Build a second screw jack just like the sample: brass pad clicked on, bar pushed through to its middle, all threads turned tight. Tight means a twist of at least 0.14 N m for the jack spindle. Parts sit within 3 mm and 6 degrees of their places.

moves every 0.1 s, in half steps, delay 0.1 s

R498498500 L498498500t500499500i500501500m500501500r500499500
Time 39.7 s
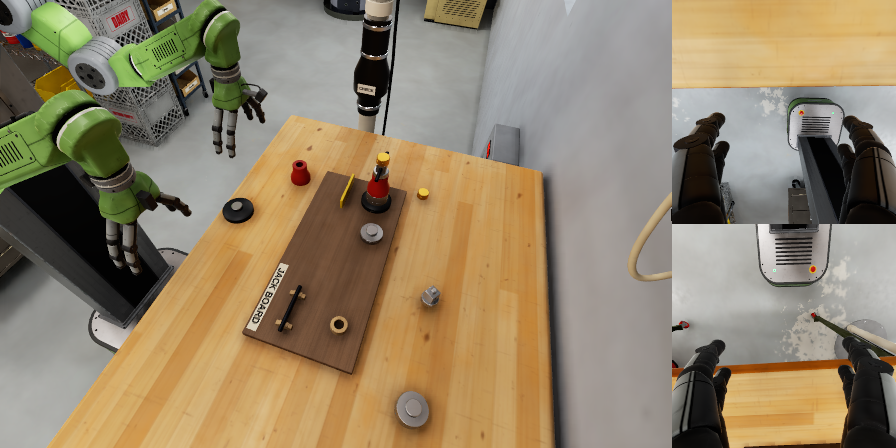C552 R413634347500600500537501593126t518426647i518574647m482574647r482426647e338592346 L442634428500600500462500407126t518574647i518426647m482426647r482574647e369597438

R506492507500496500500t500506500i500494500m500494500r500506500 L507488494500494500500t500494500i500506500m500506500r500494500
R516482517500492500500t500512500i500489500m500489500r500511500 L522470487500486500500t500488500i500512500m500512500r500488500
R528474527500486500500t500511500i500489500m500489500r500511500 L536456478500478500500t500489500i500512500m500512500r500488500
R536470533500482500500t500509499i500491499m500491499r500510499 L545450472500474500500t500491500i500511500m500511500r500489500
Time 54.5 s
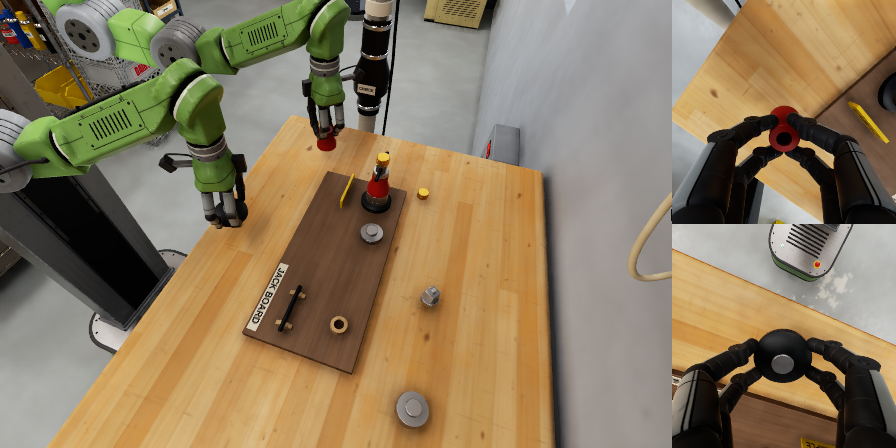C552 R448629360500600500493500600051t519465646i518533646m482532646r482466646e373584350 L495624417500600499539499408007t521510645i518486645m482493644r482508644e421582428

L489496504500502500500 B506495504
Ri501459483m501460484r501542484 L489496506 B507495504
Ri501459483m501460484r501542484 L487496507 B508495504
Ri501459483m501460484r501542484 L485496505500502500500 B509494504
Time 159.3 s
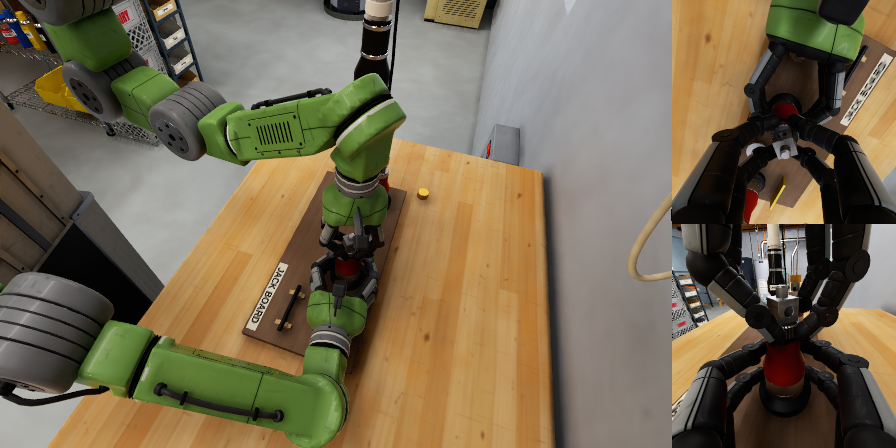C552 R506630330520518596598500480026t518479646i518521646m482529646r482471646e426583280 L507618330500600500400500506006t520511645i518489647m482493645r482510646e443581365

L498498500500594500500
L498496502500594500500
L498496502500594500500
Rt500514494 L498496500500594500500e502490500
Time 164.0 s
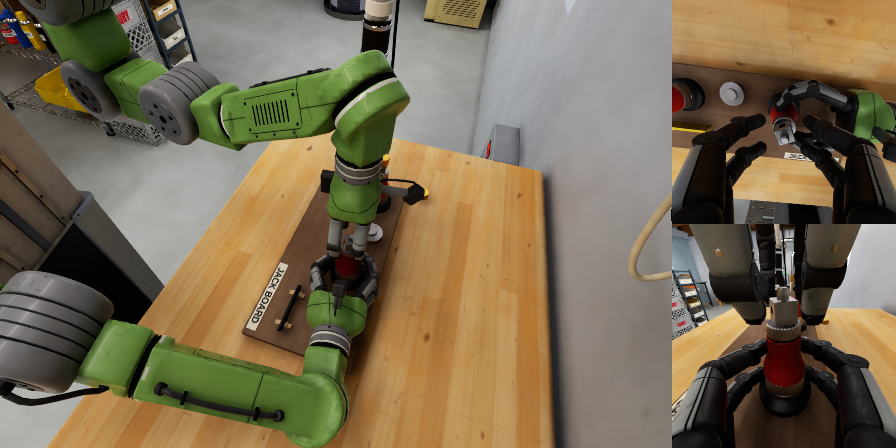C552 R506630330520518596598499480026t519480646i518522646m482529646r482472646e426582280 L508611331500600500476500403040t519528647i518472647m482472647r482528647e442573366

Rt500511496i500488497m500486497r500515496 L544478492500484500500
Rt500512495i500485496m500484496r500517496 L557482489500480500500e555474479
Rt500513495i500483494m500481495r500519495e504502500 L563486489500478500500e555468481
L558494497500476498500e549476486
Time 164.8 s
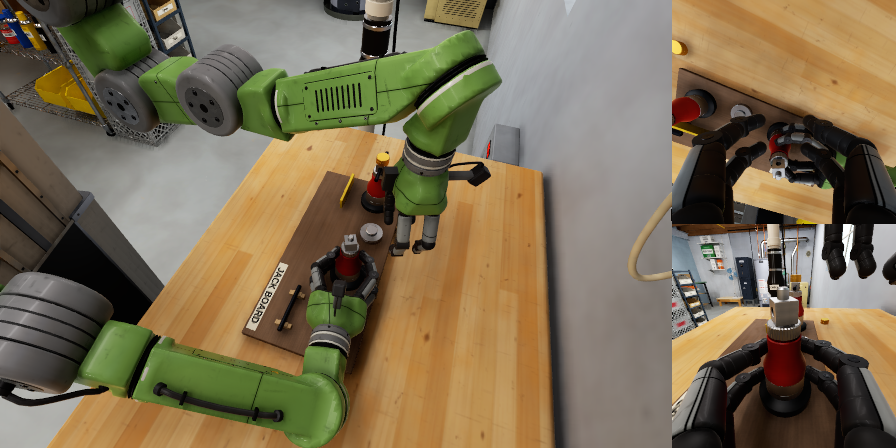C552 R506630330520518596598499480026t519480646i518522646m482529646r482472646e426583280 L529607330499600500506500400040t519528647i518472647m482472647r482528647e460565360

R502498502 L548506536500472498500
R504498502502496500500 L546508542500474498500
R504498502502496498500 L542508546500474498500
R506498502502494498500 L538510550500472498500
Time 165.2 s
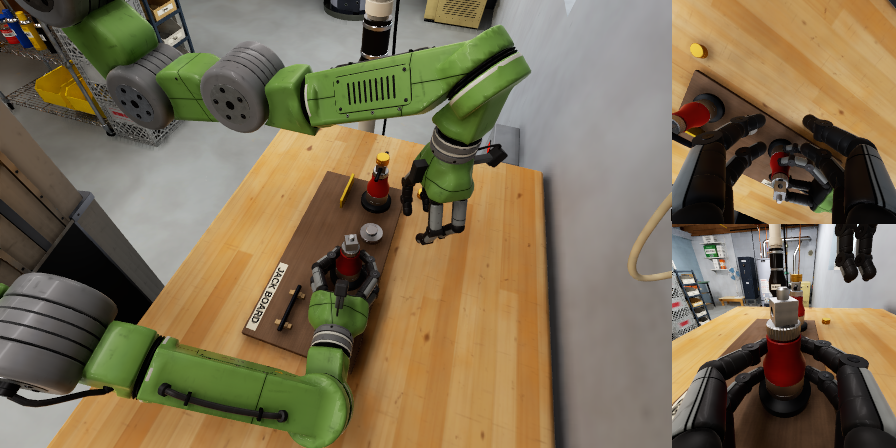C552 R506630330518518597598500482026t519479646i518522646m482529646r482471646e427583280 L539608338499600500525501403040t519528647i518472647m482472647r482528647e468564362

R508498502500494500500 L538510552500472498500
R508498502500494500500 L533512554500472498500
R508500502502494500500 L527512555500472498500
R508498502502494498500 L521514557500474498500
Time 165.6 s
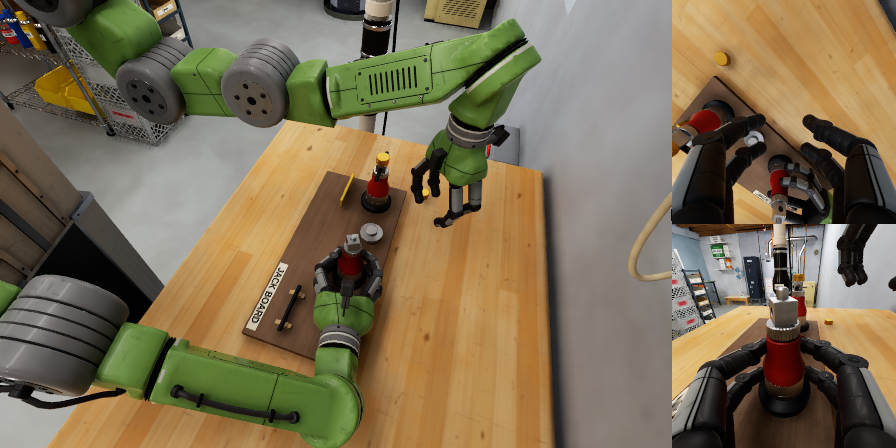C552 R507630330514518597599500485026t519479646i518521646m482529646r482471646e430583280 L546610347499600500543501410040t519528647i518472647m482472647r482528647e473565366

R508498502500494498500 L521516561500474500500
R508498502500494500500m501483496r501520495 L521520565500474500500
R510498502502494500500 L523522569500474498500
R510498502502494500500 L521522567500474498500
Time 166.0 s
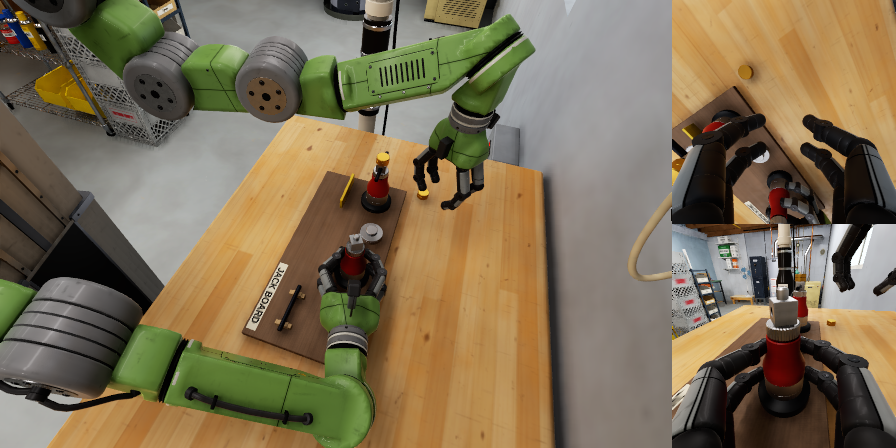C552 R508630330510518598600500490026t519479646i518521646m482528646r482471646e434583279 L551615362499600500561500421040t519528647i518472647m482472647r482528647e476567372

R508498502500494498500 L519524565500476500500
R508498502500494498500 L515524559500476500500
R508498502502494500500 L511524555500478498500
R508498500502494500500 L510524549500480498500
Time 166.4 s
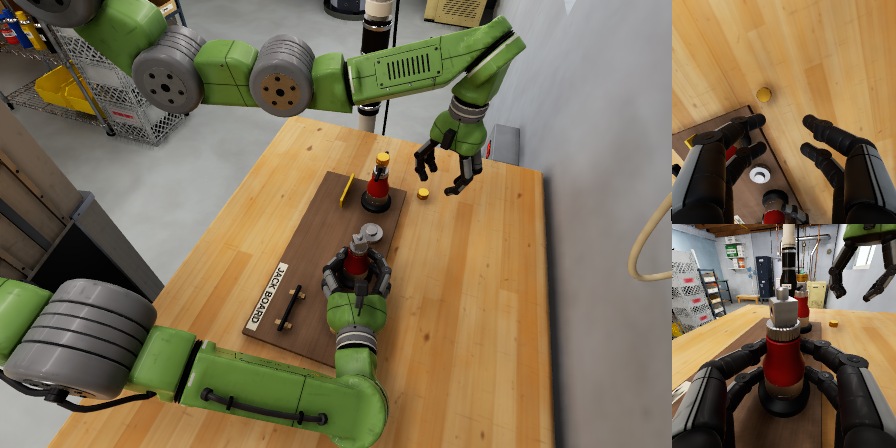C552 R510630331505518598600499495026t519479646i518521646m482528646r482471646e438584279 L555620375499600500575500434040t519528647i518472647m482472647r482528647e479569378

R508498500500494500500 L506526540500482500500
R508498500500494500500 L502530536502486500500
R508498502 L500532534502490498500
R506498502502496498500 L497532530500490498500
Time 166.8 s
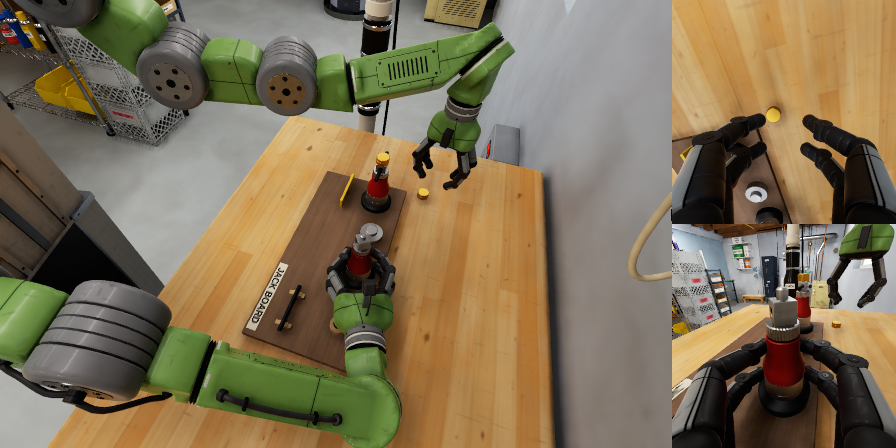C552 R511630331501519598600500499026t519479646i518521646m482528646r482471646e442584279 L557626384499600500582501443040t519528647i518472647m482472647r482528647e480571383

Re496550502 L495528524500492500500
Re492548504 L493518516500496500500
Re490546504
Re490546504 L498498500
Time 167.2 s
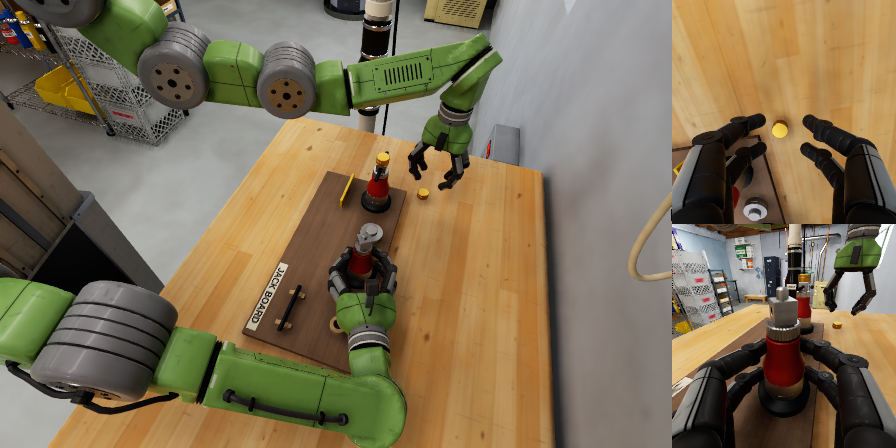C552 R512630331500518598600499500026t519479646i518521646m482528646r482471646e444584279 L556631388500600500585500447040t519528647i518472647m482472647r482528647e479574385

Ri501485495m501484496r501520494e488550501
hold
hold
L496508502t500497500i500503500m500503500r500497500
L496518502t500497499i500504499m500504499r500496499
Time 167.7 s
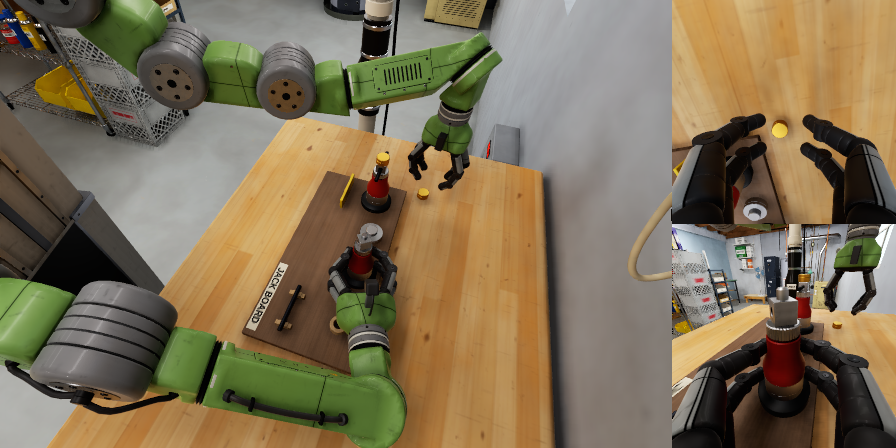C552 R512630331500518598600499500026t519479646i518521646m482528646r482471646e443584279 L556631388500600500585500447040t519528647i518472647m482472647r482528647e479575385

L494526504t500492498i500510497m500510497r500490497
L494530506t500498500i500502500m500502500r500498500
L494532506t500495499i500507499m500507499r500493499
L496530502t500503501i500497502m500496502r500504502
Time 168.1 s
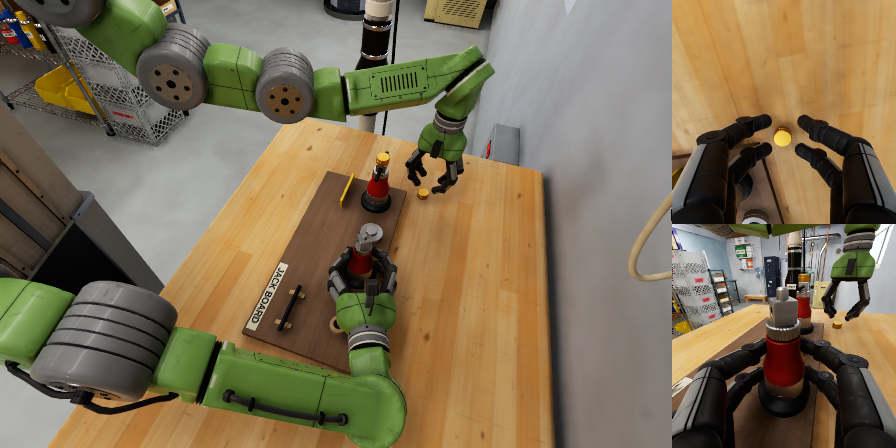C552 R512630331500518598600499500026t519479646i518521646m482528646r482471646e443584279 L555637389500600500585500447029t519522646i518478645m482478645r482522645e478577386

L496524500i500497501m500497501
L498516502
L498508502r500502500
hold
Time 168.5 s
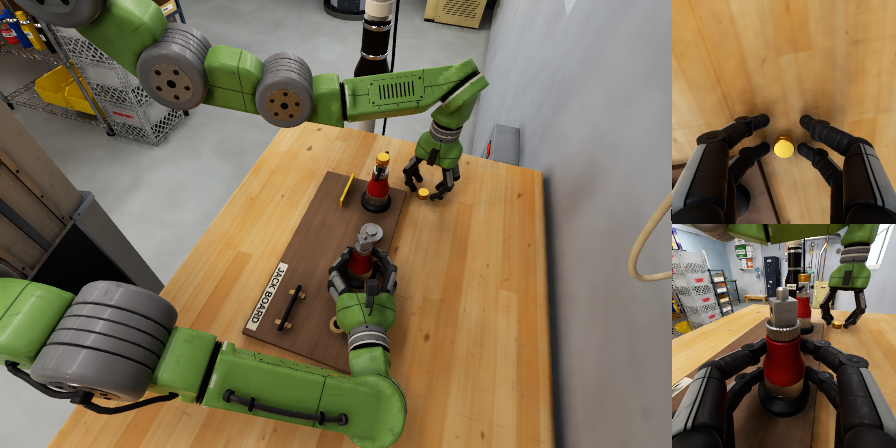C552 R512630331500518598600499500026t519479646i518521646m482528646r482471646e443584279 L555642389500600500585500447033t519525646i518476646m482476646r482525647e478579386

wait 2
L500500500t500495500i500505500m500505500r500495500
hold
Rt499514494i501485495m501484496r501520494 Lt500495500m500505500r500495500
Ri501485495m501484496r501520494 Lt500495500i500505500m500505500r500495500
